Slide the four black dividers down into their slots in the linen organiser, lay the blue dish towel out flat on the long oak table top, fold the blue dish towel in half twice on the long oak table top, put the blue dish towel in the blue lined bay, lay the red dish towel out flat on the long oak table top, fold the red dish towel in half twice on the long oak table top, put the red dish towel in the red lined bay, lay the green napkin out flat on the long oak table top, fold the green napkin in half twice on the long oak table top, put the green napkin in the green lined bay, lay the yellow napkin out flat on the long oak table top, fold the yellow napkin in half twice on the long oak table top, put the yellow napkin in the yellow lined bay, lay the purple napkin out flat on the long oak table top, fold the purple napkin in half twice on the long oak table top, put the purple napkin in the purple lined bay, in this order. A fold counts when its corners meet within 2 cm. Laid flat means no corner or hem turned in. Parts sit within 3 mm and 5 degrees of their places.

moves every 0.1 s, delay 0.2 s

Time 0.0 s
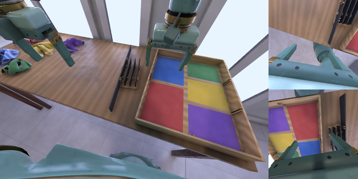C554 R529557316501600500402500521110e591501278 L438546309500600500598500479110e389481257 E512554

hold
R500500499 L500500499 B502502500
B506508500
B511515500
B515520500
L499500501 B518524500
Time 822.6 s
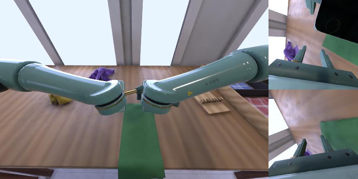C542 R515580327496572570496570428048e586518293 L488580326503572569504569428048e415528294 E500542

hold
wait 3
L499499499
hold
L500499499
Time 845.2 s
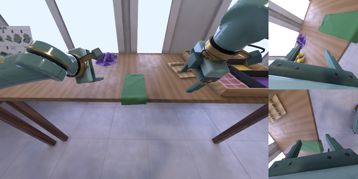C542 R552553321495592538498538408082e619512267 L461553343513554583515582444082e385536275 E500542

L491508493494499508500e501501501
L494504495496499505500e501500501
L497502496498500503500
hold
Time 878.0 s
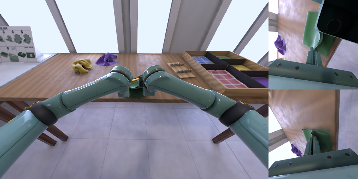C542 R517585350493572569499569427003e586566291 L490585349501573569506568427002e423567292 E500542

R500500500510501501500 L499500499510500500500e495503497
R500500500511501500500 L500501499510499501500
R500500499511500500500 L500500499511499501500
R501500499510500501500 L501500499511499500500
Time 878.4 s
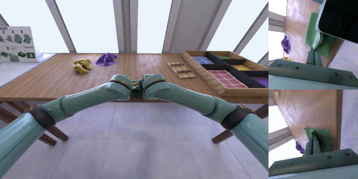C542 R517585350493562578498578438003e588569289 L490585349500563578507578438002e422570291 E500542

R500500499510501501500 L500499499511500500500
R500500499511501500500 L500499499510500501500
R500500499511500500500 L499500499510499501500
R500501498510500501500 L500500499511499500500
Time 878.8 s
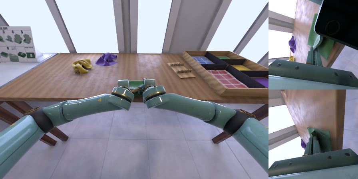C542 R517586350494549587497587451003e590573287 L490585348499549587507587451002e420572289 E500542

R500500498510501501500 L500500499511500500500
R500500498510501500500 L500499499510500501500
R500500499510500500500 L500499499509499501500
R500500499508500500500 L500500498507499500500
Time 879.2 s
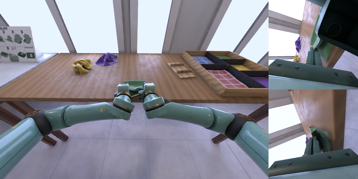C542 R517586349494535594496594465003e591576284 L490586348498535594507594465002e420575288 E500542

R500499500505500500500e500499500 L500500499505500500500
Re500498501 L500499499
hold
hold
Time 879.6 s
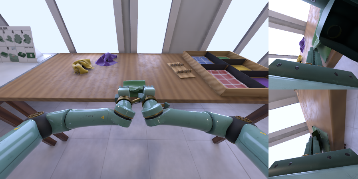C542 R517586349494524597496597476003e591577283 L490586348497525597506597475002e420576287 E500542

hold
R500501498499500500500 L500501498499500500500
R501502497498500500500 L501503497498499500500
R501504496496499500500 L501505495496499500500
R501506495494498500500 L501507494495499499500e503503499
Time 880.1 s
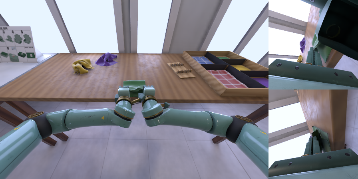C542 R517586349494524597496597476003e591577283 L490586348497525597506597475002e420576287 E500542

R501508495493498500500 L501508494494499499500e502502499
R501508496494499500500 L501508495493500500500
R500506497495500499500 L500506496495500500500
R500504499497500499500 L500504498497500500500
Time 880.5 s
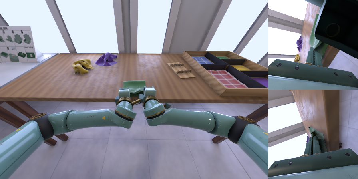C542 R517589348492532595497595468003e593577283 L491589346496532595507595468002e421578286 E500542

R500502499498500500500
hold
L500499499
hold
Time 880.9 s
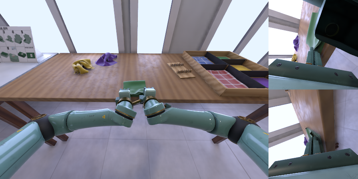C542 R517591347492537593497593463003e592577283 L491591345496537593507593463002e421579286 E500542

hold
R501499499
R502499499
R503499499 L501498500500501500500
R503499499500501500500
hold
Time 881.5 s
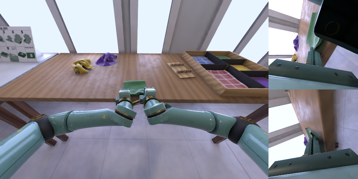C542 R518591347492537593497593463003e593577283 L491591345496537593507593463002e421579286 E500542

R500499499
hold
hold
R500498499501500500513 L500498499500500500514
R500496498 L501497499
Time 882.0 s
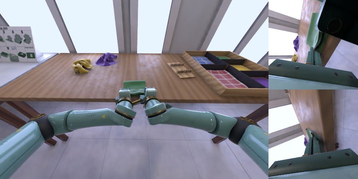C542 R518591347493537593497593463003e593577282 L491591345497537593507593463002e421578286 E500542

R500496498500500500500 L501496498
R500496499 L500497498
hold
hold
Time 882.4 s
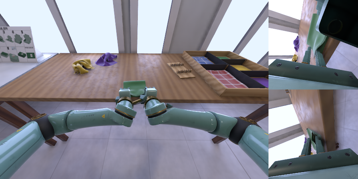C542 R518590346493537593497593463016e593577282 L491590344497537593507593463016e421578286 E500542

hold
R500499499
R500499497 L500498497
R500499494 L500498494
R500498490e501501499 L500498490
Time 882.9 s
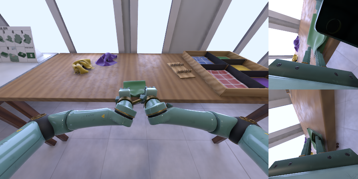C542 R518590346493537593497593463016e593577282 L491590344497537593507593463016e421578286 E500542

R500497487e501502499 L499498487
R500495485499500500500e500503498 L499496484499500500500
R500494484497500500500 L500494483497500500500
R499491483493500500500 L501490483493500499500
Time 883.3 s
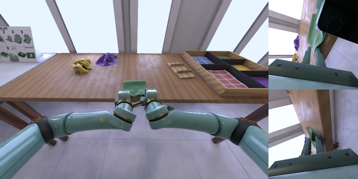C542 R518589341493537593497593463016e594578282 L491589340497538593507593463016e421580285 E500542

R499489483490500499500 L501487484490500499500
R500487485489500499500 L500487485489500500500e514508498
R501486488488499499500 L500487488489500500500e518509498
R500487492488499499500 L500487492488501500500e521510497
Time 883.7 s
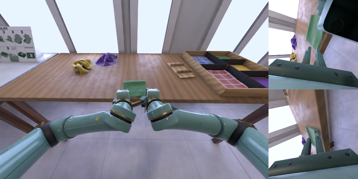C542 R518585334493547588498588453016e592580282 L491585333498548588507587452016e424584283 E500542

R499488495489499499500 L501489495488501499500e526512495
R499488496489500499500 L501489497489501499500e526509497
R500489497489500500500 L501490498490500500500e500476518
R500492499492500500500 L500492498493499500500e482460526
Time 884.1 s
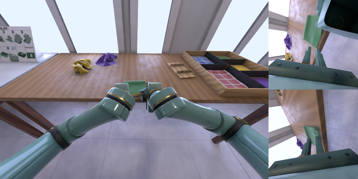C542 R518580331492562578500578438016e588578284 L491580329500563578507577437016e433589282 E500542

R500495499495500500500 L497495498495499500500e485470517
hold
hold
L500499500
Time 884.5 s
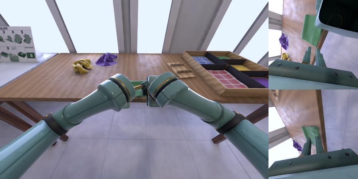C542 R518577330492570571500571430016e585574287 L491577329500570571507571430016e431578288 E500542

hold
R500499500499500500540 L500499500499500500540
R500499503498500499540 L500499503498500500540e499496502
R499499508495500499540 L500499509495500500536e499494503
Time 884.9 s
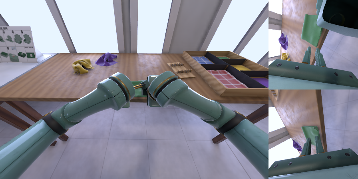C542 R518577330492570571500571430016e585574288 L491577329500571571507571430019e430577289 E500542

R499500515491500500500 L499500517491501499500e498487506
R500500520488499500500 L499500523488501499500e496479510
R499500522486499499500 L498499526486501499500e496474511
R499499523485499499500 L498500527485501499500e499473510
